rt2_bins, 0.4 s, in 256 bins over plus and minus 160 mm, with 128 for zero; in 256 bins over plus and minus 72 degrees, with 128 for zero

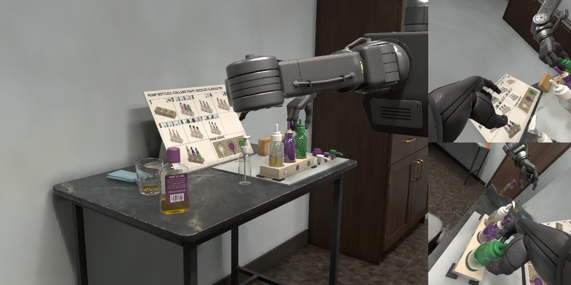R 440 -128 148, 0 0 -100, 21 98 0, 43, tips 13 11 104, 20 67 105, 6 67 106, -9 33 56, -18 33 49. L 474 140 222, 48 -43 -77, -57 52 -64, 25, tips 6 -21 104, 17 -79 105, 5 -37 53, -9 -36 47, -17 -35 42. Base. Camera -310 1153 397, 65 -73 -20, -75 -66 -1

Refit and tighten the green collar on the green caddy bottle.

0 128 128 128 128 128 128 130 128 130 128 128 125 128 128 126 128 128 128 128 129 127 129 128 128 128 128 128 128 177 128 128 128 128 128 128 128 128 128 128 128 128 128 128 128 128 128 128
